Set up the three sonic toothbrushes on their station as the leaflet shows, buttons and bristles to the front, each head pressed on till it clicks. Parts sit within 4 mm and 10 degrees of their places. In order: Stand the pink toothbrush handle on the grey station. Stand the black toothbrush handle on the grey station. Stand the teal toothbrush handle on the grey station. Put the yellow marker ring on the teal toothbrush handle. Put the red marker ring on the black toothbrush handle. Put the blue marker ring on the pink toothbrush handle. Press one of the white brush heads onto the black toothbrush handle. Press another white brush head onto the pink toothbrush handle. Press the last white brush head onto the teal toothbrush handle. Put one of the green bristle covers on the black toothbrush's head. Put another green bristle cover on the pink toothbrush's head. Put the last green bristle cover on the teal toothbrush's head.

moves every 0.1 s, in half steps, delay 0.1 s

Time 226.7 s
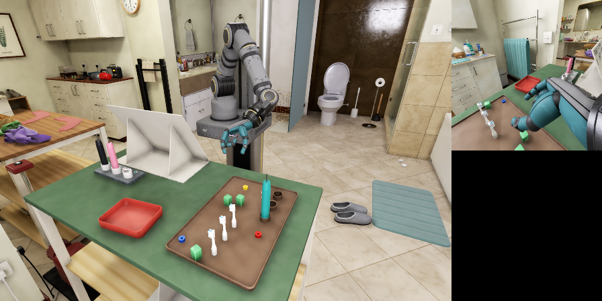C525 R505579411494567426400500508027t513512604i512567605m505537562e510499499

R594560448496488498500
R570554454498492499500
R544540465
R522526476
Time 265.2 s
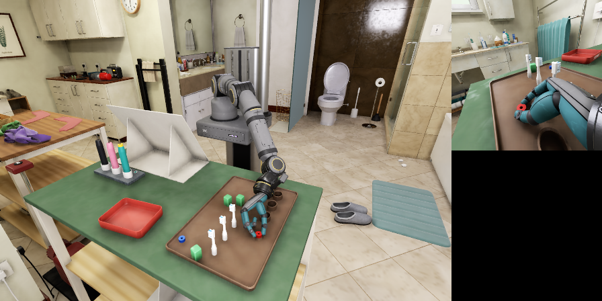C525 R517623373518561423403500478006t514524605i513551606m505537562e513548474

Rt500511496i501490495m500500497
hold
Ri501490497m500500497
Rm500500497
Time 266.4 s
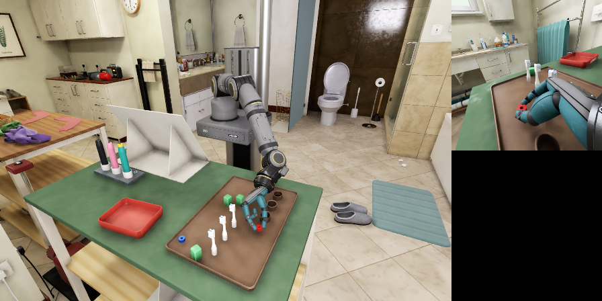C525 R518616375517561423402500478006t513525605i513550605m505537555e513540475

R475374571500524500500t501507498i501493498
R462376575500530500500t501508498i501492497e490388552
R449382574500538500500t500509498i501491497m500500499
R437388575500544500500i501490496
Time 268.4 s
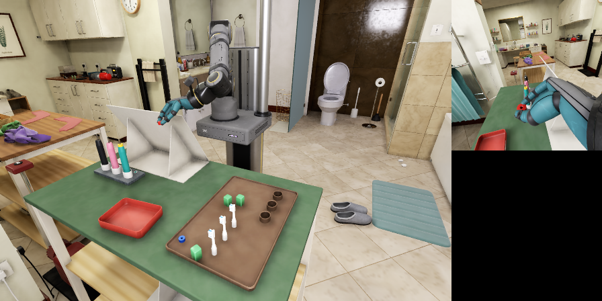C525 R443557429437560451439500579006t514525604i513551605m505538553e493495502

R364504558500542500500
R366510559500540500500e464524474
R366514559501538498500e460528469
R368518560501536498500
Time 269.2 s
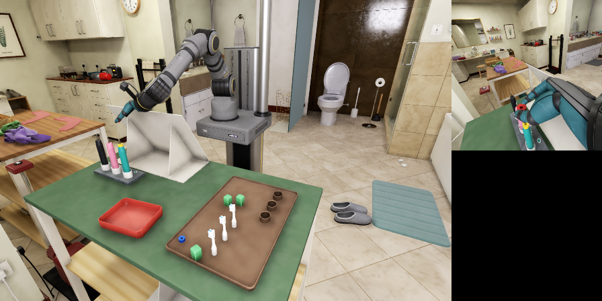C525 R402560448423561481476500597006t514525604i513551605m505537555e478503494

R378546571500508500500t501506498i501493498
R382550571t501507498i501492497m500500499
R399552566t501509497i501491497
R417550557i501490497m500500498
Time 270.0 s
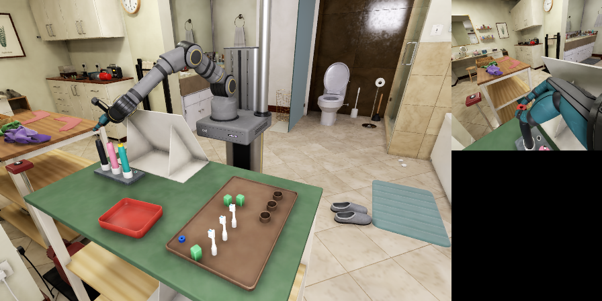C525 R367576469422561488485500599005t514526604i513550605m505538553e462513493

R495506504t500504500i501496499m500499501
Rt500504499m500499502
Rm500499503
hold
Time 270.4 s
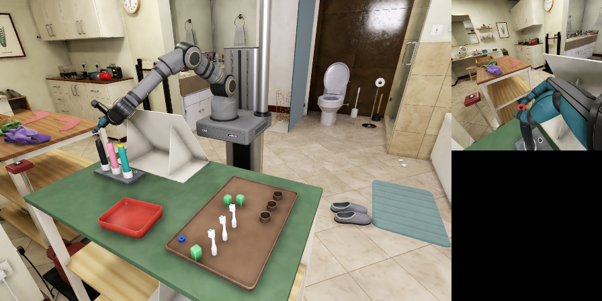C525 R366578470422561488485500599006t514525605i513551605m505537554e461513493

hold
R498500499
R497504501
R497506501
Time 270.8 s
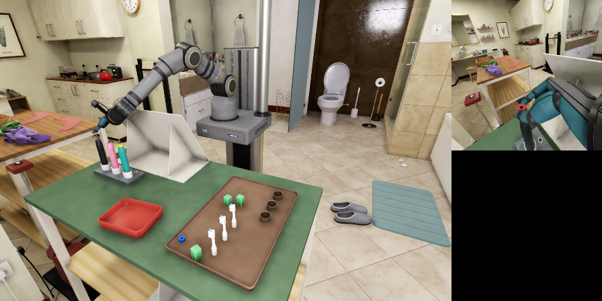C525 R366578470422561488484500599006t514525604i513551606m505537556e461513493

R499510502
R500512500
R500516500
R500522500
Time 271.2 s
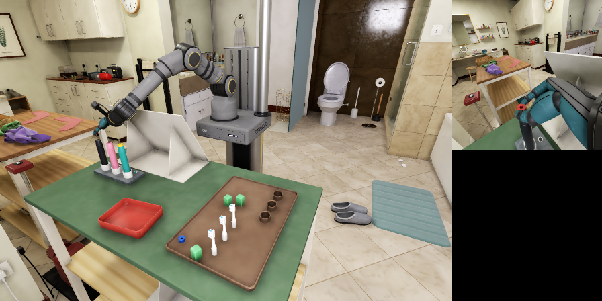C525 R366579470422561488484500599006t514525604i513551606m505537556e461514493

R500526500
R499528502
R500528500
R499524502
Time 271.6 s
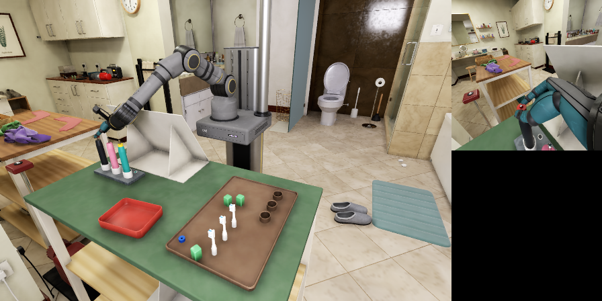C525 R366583470422561488484500599006t514525604i513551606m505537556e460516492

R500518500
hold
hold
hold
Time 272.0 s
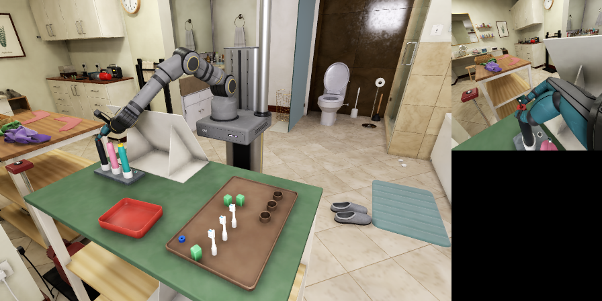C525 R366586470422561488485500599006t514525604i513551606m505537556e460518491

Rt500503500i500496499
Rt500501500i500499500
Rt500499500i500501500
Ri500502500
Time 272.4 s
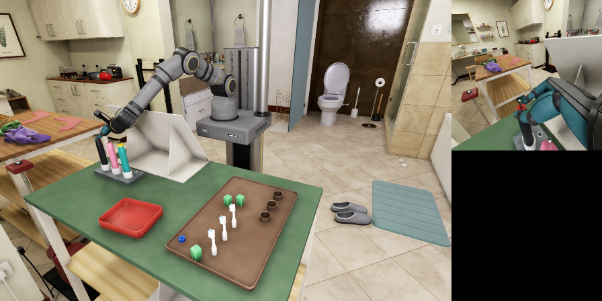C525 R366586470422561488484500599007t514524604i513552606m505537556e460518491

Rt500498500i500502500
Rt500497500i500503500
Rt500494500i500507500m500500501
Ri500508500m500499503
Rt499497500i499506500m500500504
Rm500500505
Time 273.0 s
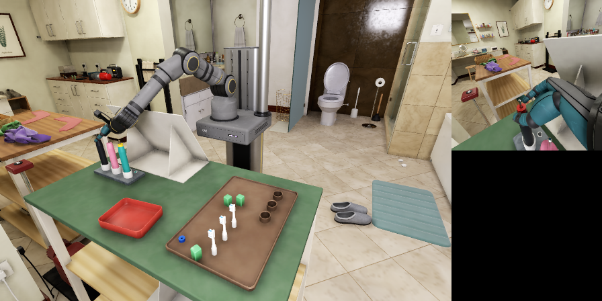C525 R366587470422561488484500599016t514519604i513559606m505536558e460518491

hold
hold
R500498500m500500501
R498490499
R500480496500498500500
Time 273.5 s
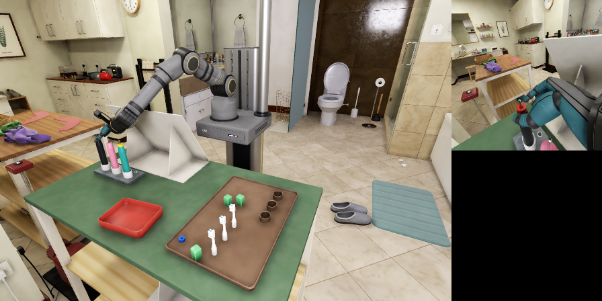C525 R366586470422561488484500599018t513518604i513561606m505536562e460518491

R503458490501490498500e517474507
R505440482501480498500
R509432475502468496500
R512436473502460496500
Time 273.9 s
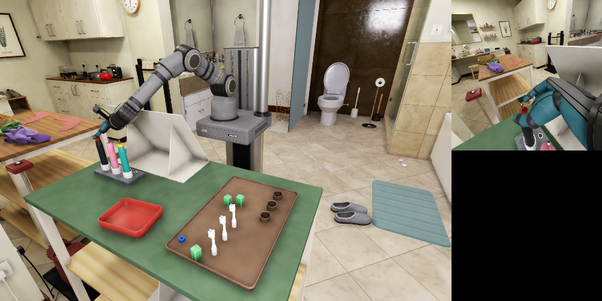C525 R366581468423562484480500598017t513518604i513561606m505536562e462514492

R519448469502456496500
R525456466502452496500
R530464462502452496500
R532468458502452496500
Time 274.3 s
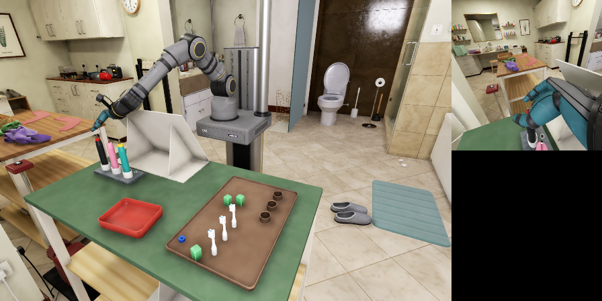C525 R369572463430563468458500591017t513518604i513561606m505536562e467505498

R535472455501452498500
R537474456501452498500
R540476456501452498500
R541478454501452498500
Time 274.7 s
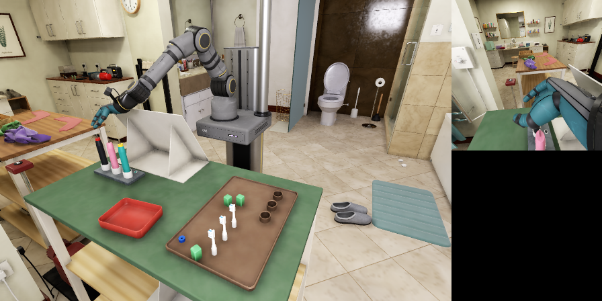C525 R375567455442565450435499576017t513518604i513561606m505536562e472499503

R542478452500452500500
R542478452498456499500
R538478455498466499500
R533478459498476499500
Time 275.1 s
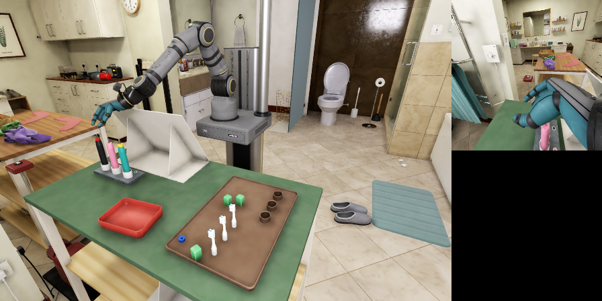C525 R382563447457565437417499556017t513518604i513561606m505536562e475495508

R523482469
R515488481500494500500
hold
hold
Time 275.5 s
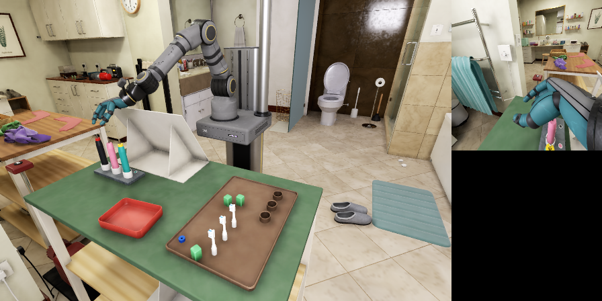C525 R387560441464565433412500547017t513518604i513561606m505536562e477493509

hold
hold
B500504500
B500515501
B501530502
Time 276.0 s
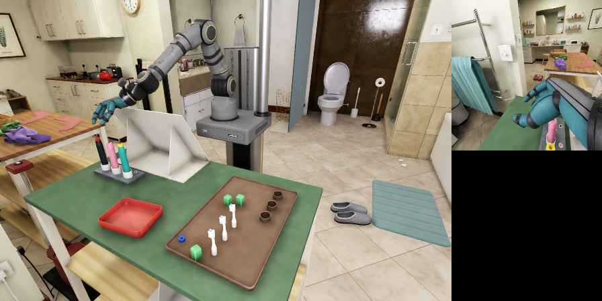C525 R388560441464565433412500547017t513518604i513561606m505536562e477493509

B501544503
B501554503
B501559503
B501558503
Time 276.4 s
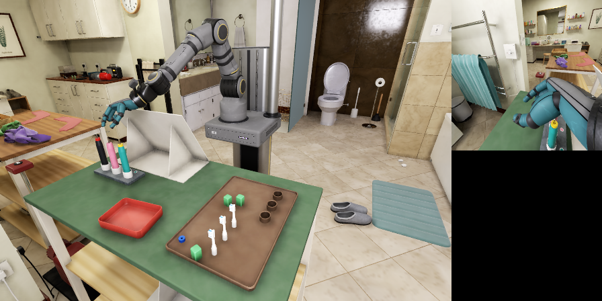C525 R402560432465565432411500546017t513518604i513561606m505536562e491493501

B501552503
B501542503
B501528502
hold
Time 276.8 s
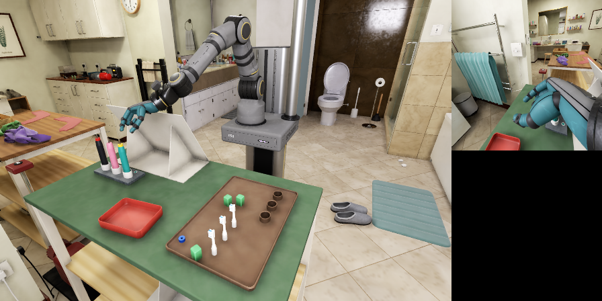C525 R422560419465565432411500545017t513518604i513561606m505536562e510493489

hold
hold
hold
hold
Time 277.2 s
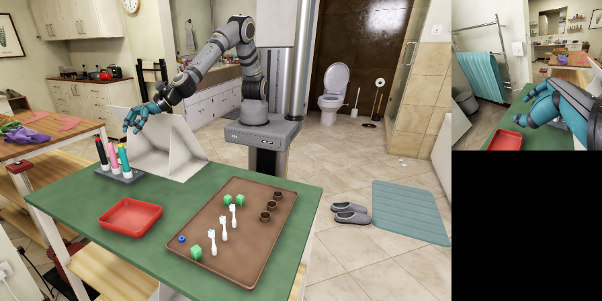C525 R424560418466565432411500545017t513518604i513561606m505536562e513493488

hold
hold
R504492500
R512482495
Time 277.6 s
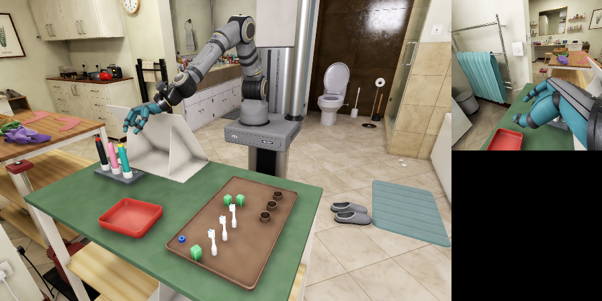C525 R424560418466565432411500545017t513518604i513561606m505536562e513493488

R528464474500498500500
R539450448500496500500
R548454415501488498500
R548468394503480499500
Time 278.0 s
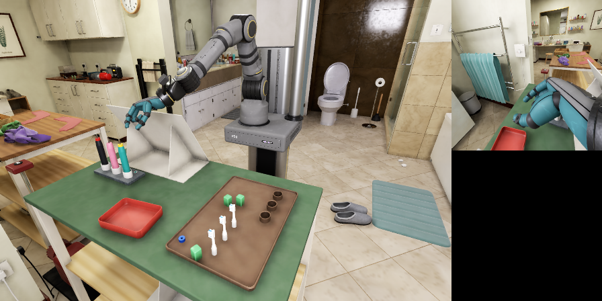C525 R429554413466565432410500544017t513518604i513561606m505536562e514492489

R543492391503468499500
R537510402503458499500
R530526419503452499500
R525536432503448499500
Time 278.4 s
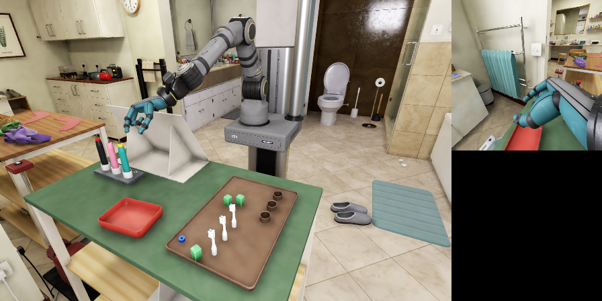C525 R437553396479566428404500527017t513518604i513561606m505536562e513495485

R522546442503448499500
R521554448503448499500
R521562452503448499500
R521566457502448501500
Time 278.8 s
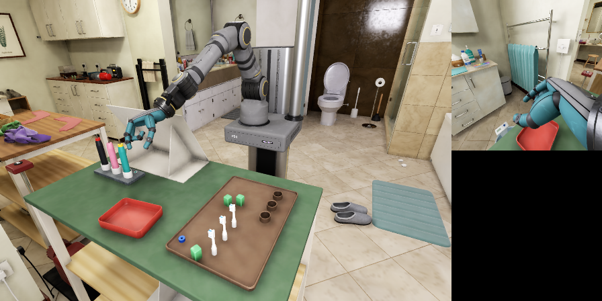C525 R441561386501568427400500499017t513518604i513561606m505536562e508498482

R521574461502448501500
R522578467500448500500
R523584469501448498500e457552470
R523588474501448498500
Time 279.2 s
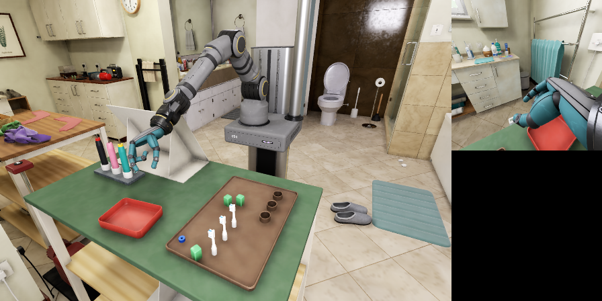C525 R446573379521569431405500470017t513518604i513561606m505536562e503504476

R523590478500448500500
R524594481500448500500
R525596484500448500500
R525598486500450500500
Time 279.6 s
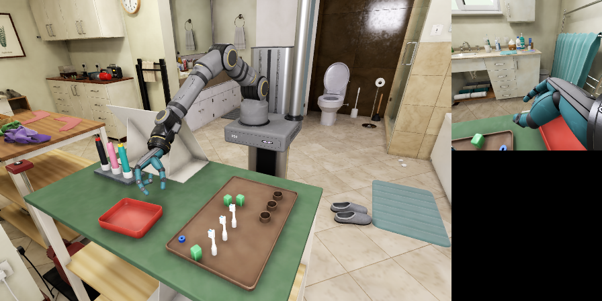C525 R451588375541569440417500444017t513518604i513561606m505536562e496515472

R528606490500452500500
R529610493500458500500
R527600496500470500500
R522582498500482500500
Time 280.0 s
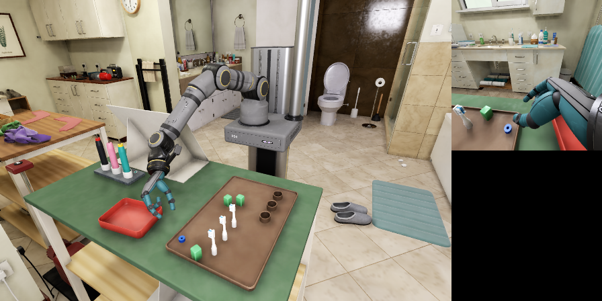C525 R456605374555569453435500424017t513518604i513561606m505536562e489530467

R514554499
R507532499500496500500
hold
hold
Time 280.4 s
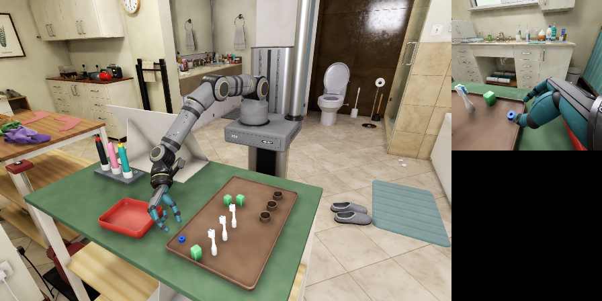C525 R458614374557570457440500420017t513518604i513561606m505536562e488540466

R500500500
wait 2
R505506496
R511514492
R523530483
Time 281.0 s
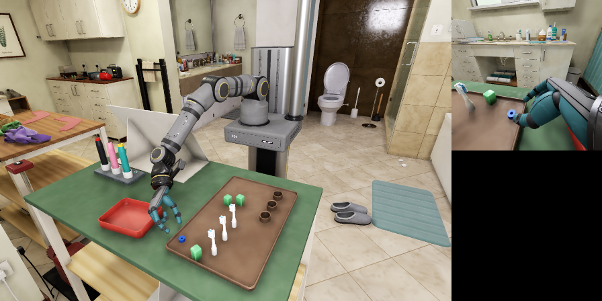C525 R459615373557570457440500420017t513518604i513561606m505536562e488540465

R530540478
R529538479
R521528486500502500500
hold
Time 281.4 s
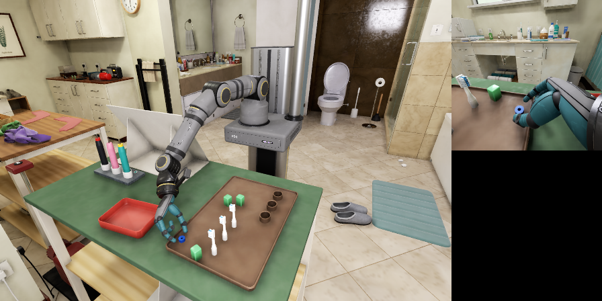C525 R463621370558570457440500420017t513518604i513561606m505536562e489545464

R504506497
hold
hold
hold
R500500500t500503500i500496500
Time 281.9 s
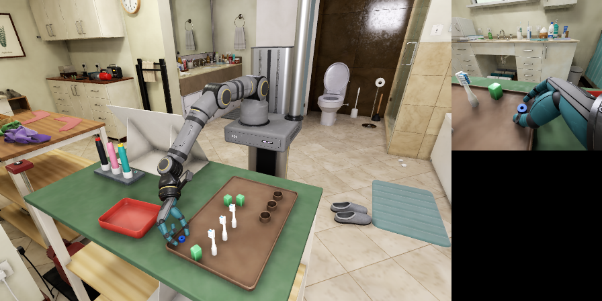C525 R464622369557569456439500421017t513518604i513561606m505536562e489546463

R499502502t500505500i500493500
hold
Rt500504500i500493500
Rt500504500i501493500
Rt500504500i501493500
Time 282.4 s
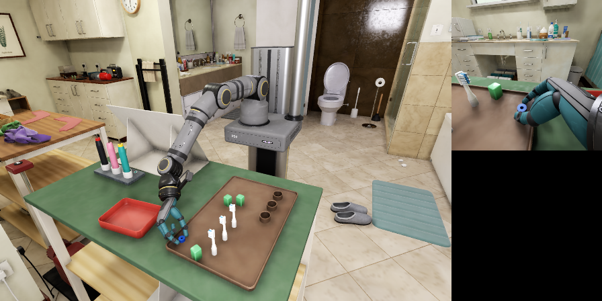C525 R464622369557569456439500421010t513523604i513555606m505536562e489547463

Rt500504500i501492499
Rt499502499i500495498
Rt500506498i501492497m500500499
Rt500511497i501489496m500500497
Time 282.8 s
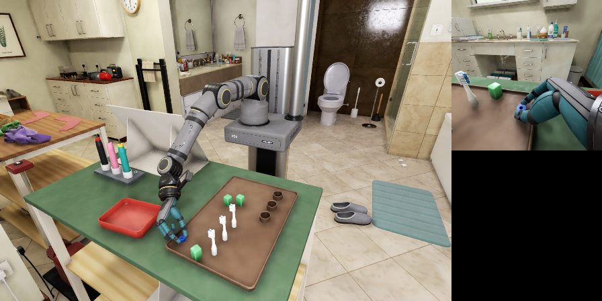C525 R464622370557569456439500421006t513524605i513550606m505536562e489547464

Ri502489496
Rt500510497i502491497m500500497
Rt500510497i502490496m500500497
R500498500
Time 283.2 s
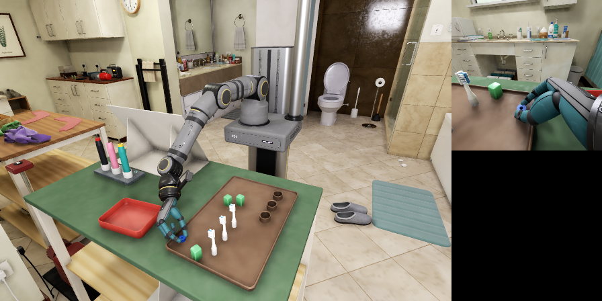C525 R464623370557569456439500421005t514525605i513549605m506537559e489547463

R500490500t500509497i501492497m500500497
R500476500t499505499i500495499
R496444503500502500500t500505499i500496499m500500498
R491412509500506500500
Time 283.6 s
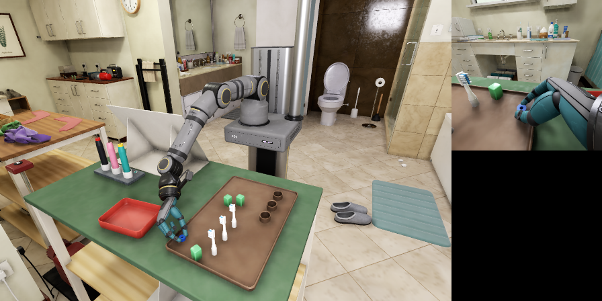C525 R464621370557570456439500421006t513525604i514549605m506537556e489545464

R485382515500516500500e516390517
R481368522500524500500m500500501e524376527
R479364527500534500500t501506498i501494498e536372535
R477366531500542500500t501508498i501493498m500501500
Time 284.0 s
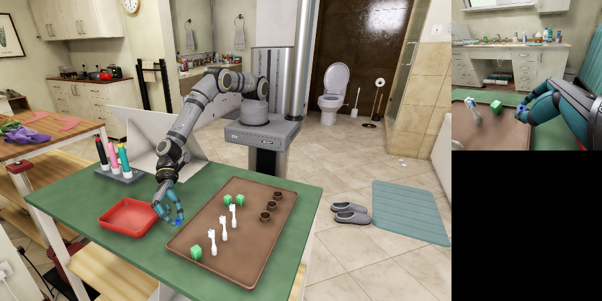C525 R462605371554569452434500425006t513524604i513550606m506537555e491530466

R476374532500548500500t501509498i501492498m500501499
R473384533502550501500t501510497i502491497m500501498
R472392535502550501500i502490496m500500498
R468398538502550501500t501510497i502489496
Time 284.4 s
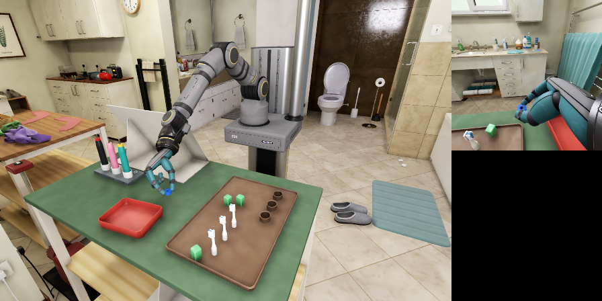C525 R458586375542569442419500441006t513525604i513550606m506538555e498511473

R473416533500542500500
R478436529500532500500t501511497
R481456522500526500500e487476541
R480458521500522500500t501507498i501493498e468482551
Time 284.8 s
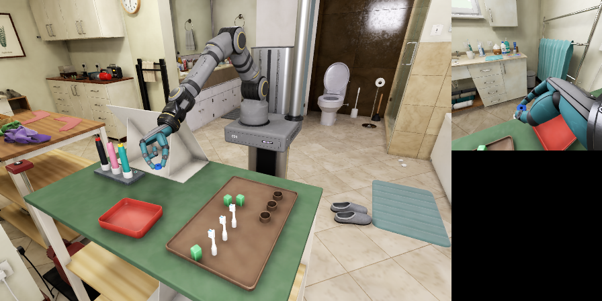C525 R453570381524570432406500466006t513525604i514549605m506537553e504501480

R478452524500526500500t500504499i500496499
R469436536500534500500m500500501
R461428547502542501500m500500502
R452424556502548501500
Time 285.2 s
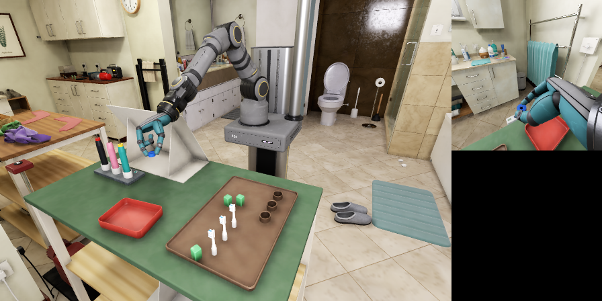C525 R448562385514570429402500481006t513525604i513550606m506537553e501498487

R445428564502550501500t500505499i501494498
R441436568501550498500t500507499i501493498
R436446572500550500500t500508498i501492498
R432456575500550500500t501509498m500500499
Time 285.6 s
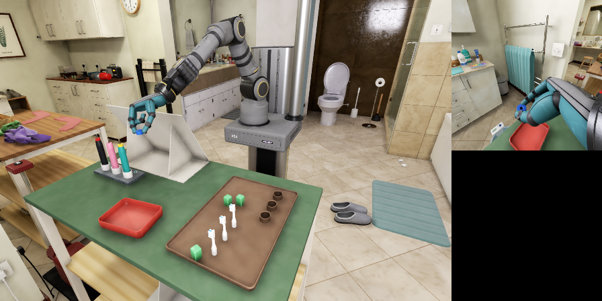C525 R440550395494570429400500508006t513524604i513550605m506537555e505494493

R430466578500552500500t501510497i502490497m500500498
R430476578500552500500t501511497i502489496
R430488580500552500500
R428500579500552500500
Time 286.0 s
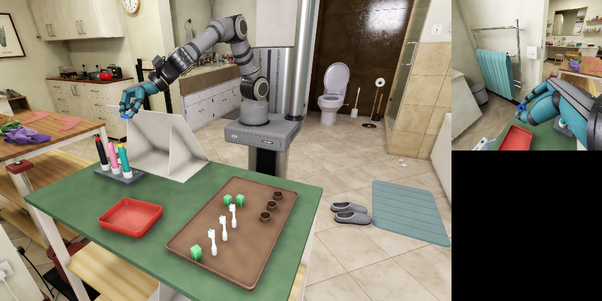C525 R428544407474570433407500536005t513525604i513550606m506537554e506492495

R428510579500552500500
R430518580502552501500t501509497i501491497
R431526581502550501500i501492497
R433532578500550500500t501507498i501493498
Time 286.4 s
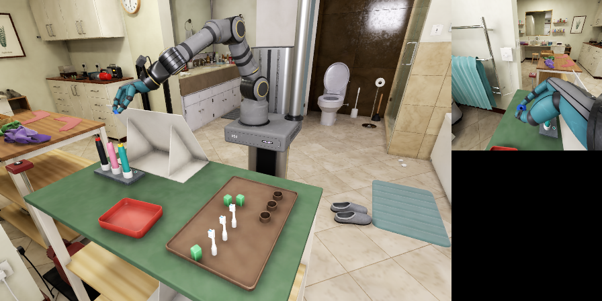C525 R417544419458570442419500559005t513525604i513549606m506537553e504494493

R433540578499552502500t501505499i501496499
R432548579499552502500t500504499m500500501
R431556581501550503500m500500502
R428564586502546501500
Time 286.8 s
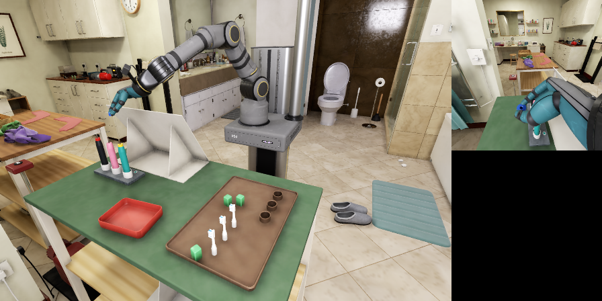C525 R404551434442570458442500581006t513525604i513550606m506537553e498498490

R427574590500540500500
R426582592500530500500
R431584586500520500500
R440580574
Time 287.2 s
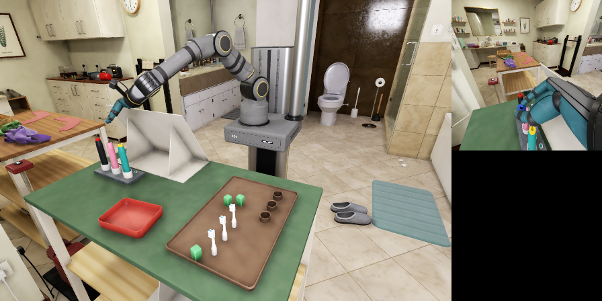C525 R394560447434570472461500592006t513525604i514550606m506537555e490506487

R453570559m500500501
R465554540499502502500
R475538525
R486524513
